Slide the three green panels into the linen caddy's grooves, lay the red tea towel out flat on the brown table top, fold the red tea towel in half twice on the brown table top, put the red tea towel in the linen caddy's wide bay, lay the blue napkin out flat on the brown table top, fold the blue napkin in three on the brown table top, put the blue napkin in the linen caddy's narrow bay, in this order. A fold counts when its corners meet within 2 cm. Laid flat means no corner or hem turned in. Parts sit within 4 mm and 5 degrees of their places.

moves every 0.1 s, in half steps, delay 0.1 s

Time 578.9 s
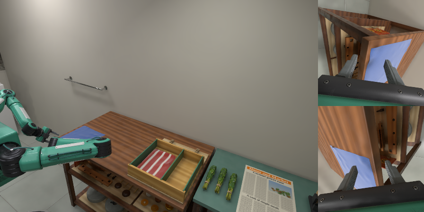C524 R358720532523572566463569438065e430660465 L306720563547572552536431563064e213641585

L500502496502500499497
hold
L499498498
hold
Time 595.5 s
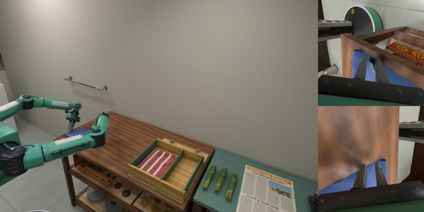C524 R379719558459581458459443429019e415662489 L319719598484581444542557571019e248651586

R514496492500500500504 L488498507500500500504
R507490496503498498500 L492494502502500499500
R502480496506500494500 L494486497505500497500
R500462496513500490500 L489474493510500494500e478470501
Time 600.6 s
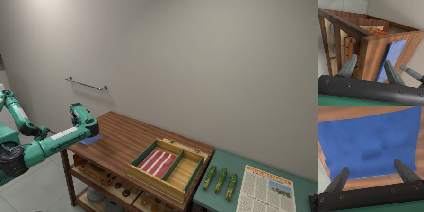C524 R350710578500600500587500450105e403651502 L304717562547571552536431562065e211642585

R501534497
R499536498
R499536498
R501532497
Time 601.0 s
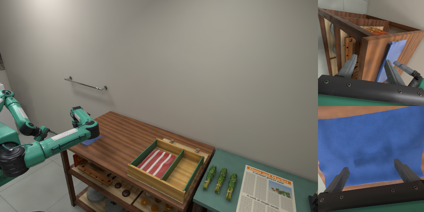C524 R350718578500600500587500450105e403655502 L304717562547571552536431562065e211642585

R501524497
R501514497
R501508497
hold
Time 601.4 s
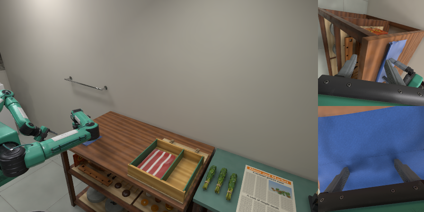C524 R350722578500600500587500450105e402658502 L304717562547571552536431562065e211642585

hold
R499498498500504500500
R499498498500506500500
R499498498500512500500
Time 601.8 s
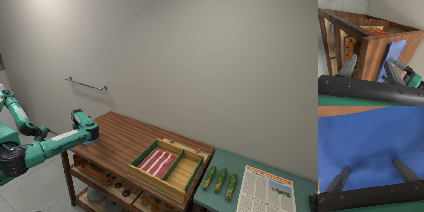C524 R350723578500600500586500448105e402658502 L304717562547571552536431562065e211642585

R499498498502518499500
R497498499502524499500
R497498502501528502500
R497498502501534502500
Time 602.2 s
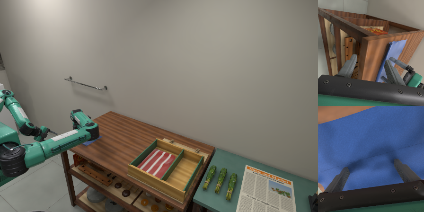C524 R349723579501600500577500437105e402658502 L304717562547571552536431562065e211642585

R498498504500536500500
R498498504500538500500
R497498502500538500500
R497498502500538500500e492496507
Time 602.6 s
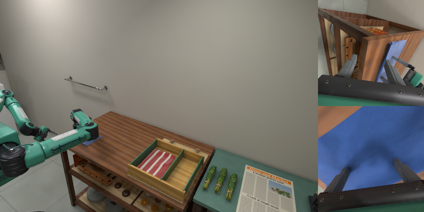C524 R349723580500600500557500418105e401659503 L304717562547571552536431562065e211642585

R498498504500538500500
R500496504500538500500
R500498504500536500500
R500498504500536500500
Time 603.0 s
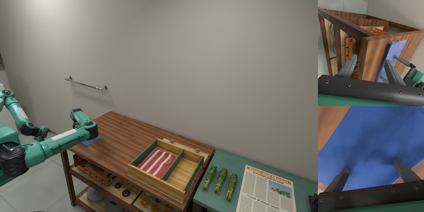C524 R348723581500600500532500405105e400658504 L304717562547571552536431562065e211642585

R500500504500538500500
R500498504503538501500
R500498504503538501500
R501498506500538500500
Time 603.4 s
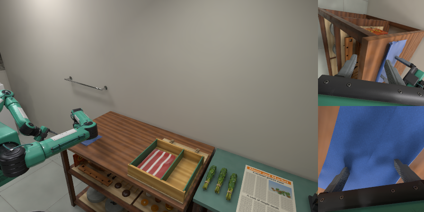C524 R348723583500600501505501400105e399658505 L304717562547571552536431562065e211642585

R501498506500538500500
R503498505500536500500
R503498505500538500500
R503498505500538500500
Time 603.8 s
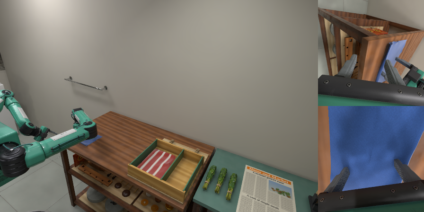C524 R349723585500600500476500403105e398658505 L304717562547571552536431562065e211642585

R503498505500536500500
R506498506500536500500
R506498506502538499500
R505498504502538499500
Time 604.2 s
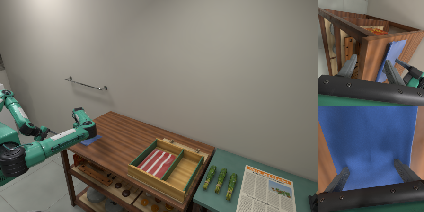C524 R349723586500600500450500413105e397659506 L304717562547571552536431562065e211642585

R505498504501538502500
R506498503501538502500
R506498503500538500500
R504498500500538500500
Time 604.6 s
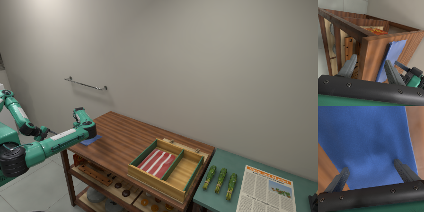C524 R350723588500600500428500431105e396659506 L304717562547571552536431562065e211642585

R501498497500538500500
R501498493500536500500
R499498489500536500500
R498498485502538499500
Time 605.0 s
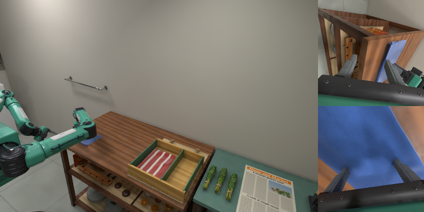C524 R351723587500600500412500453105e396659506 L304717562547571552536431562065e211642585

R496498481502538499500
R495496480500538500500
R494498481500538500500
R494498478500538500500
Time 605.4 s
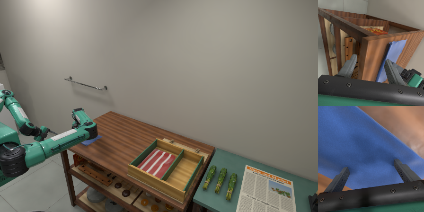C524 R350723584500600500402500480105e398659505 L304717562547571552536431562065e211642585

R495498475500536500500
R495498475500536500500
R494498478500538500500
R495498480498538501500
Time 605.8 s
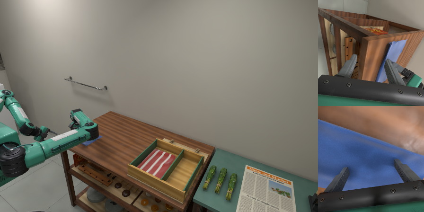C524 R348723579501600501400501508105e401658503 L304717562547571552536431562065e210642585

R496498481499538503500
R498498485501534502500
R500498488500532500500
R500498491500526500500
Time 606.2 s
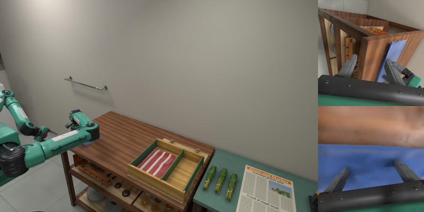C524 R348723576500600500406500534105e403659501 L304717562547571552536431562065e210642585

R499498494500520500500
R500498496500514500500
R502498496500508500500
hold
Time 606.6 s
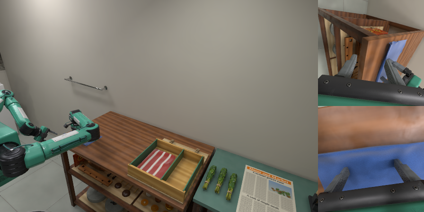C524 R348723575500600500412500547105e403659501 L304717562547571552536431562065e210642585

R501498497
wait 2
R501500497
R501502497
R501502497
R499502498
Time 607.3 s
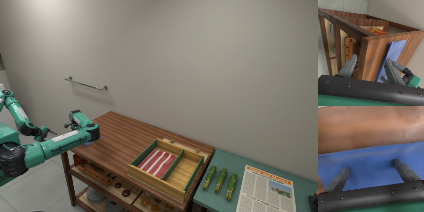C524 R348723575500600500412500548105e404659501 L304717562547571552536431562065e211642585

hold
hold
R501502497500498500500
R502500496500494500500
R506500494500486500500
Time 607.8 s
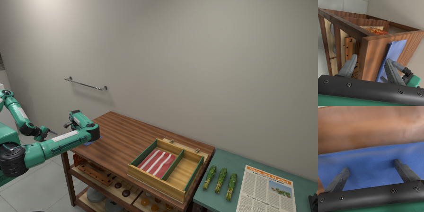C524 R348723575500600500412500547105e403659501 L304717561547571552536431562065e211642585

R508500493500480500500
R510502494500474500500
R512502493500472500500
R514500492500470500500
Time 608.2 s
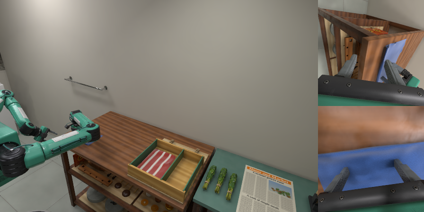C524 R349723575500600500406500535105e404659500 L304717562547571552536431562065e211642585

R514500492500470500500
R512500493500472500500
R509500495500476500500
R507500496500484500500
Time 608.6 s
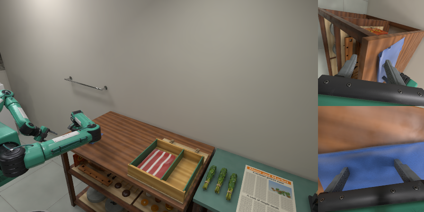C524 R352723574500600500401500514105e406659499 L304717562547571552536431562065e211642585

R505502497500490500500
hold
R502500496500498500500
hold
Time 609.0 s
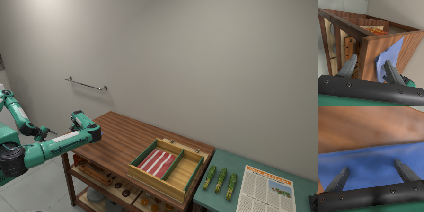C524 R353723574500600500400500506105e407659498 L304717561547571552536430562065e211642585

hold
R502502499500496500500e498496501
R503502498500492500500
R505502497500486500500
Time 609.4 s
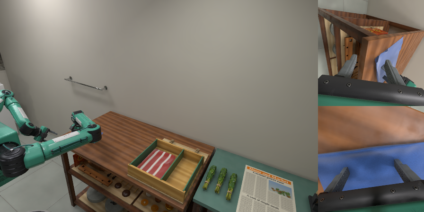C524 R353723574500600500400500505105e407658498 L304717562547571552536431562065e211642585

R509502495500480500500
R512500498500472500500
R515500498500466500500
R515500498500464500500
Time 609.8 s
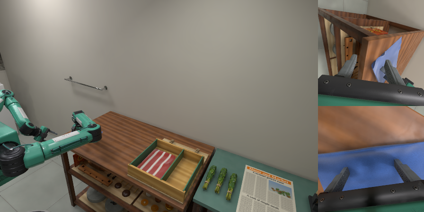C524 R355723573500600500400500490105e407658497 L304717561547571552536431562065e211642585

R515500498500462500500
R516500500500462500500
R514502501500462500500
R515502503500462500500
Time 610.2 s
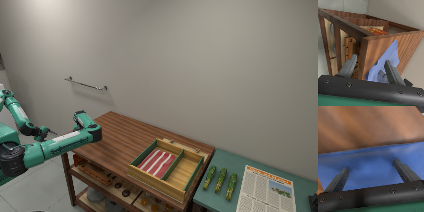C524 R358723574500600500407500464105e409658496 L304717561547571552536431562065e211642585

R514502504500460500500
R514502504500460500500
R512502505500462500500
R513502506500462500500
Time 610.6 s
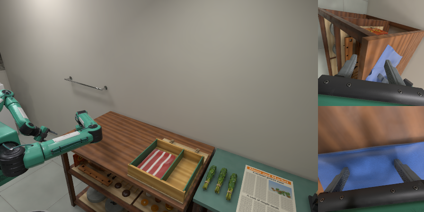C524 R360723575500600500421500439105e409658496 L304717561547571552536430562065e211642585

R511502507500462500500
R511502507500462500500
R508502507500462500500
R508502509500460500500
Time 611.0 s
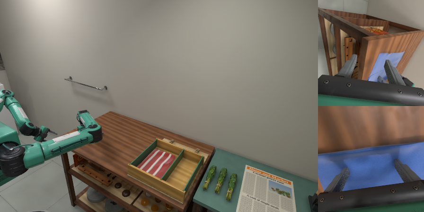C524 R363723577500600500441500420105e409658496 L304717561547571552536431562065e211642585

R506502510500460500500
R506502510500462500500
R506502510500462500500
R504502511500460500500
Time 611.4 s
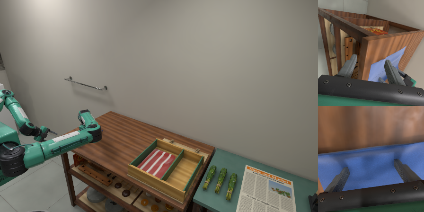C524 R364723579500600500466500406105e408658497 L304717561547571552536431562065e211642585

R501502511500460500500
R498502508500462500500
R496502505500462500500
R494502501500462500500
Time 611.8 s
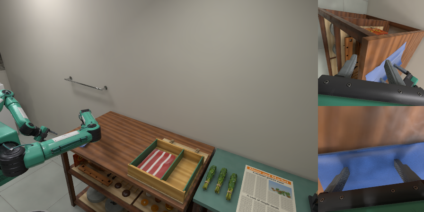C524 R364723582500600500493500400105e406658499 L304717561547571552536431562065e211642585

R491502500500460500500
R487502498500460500500
R485502494500462500500
R484502493502462499500
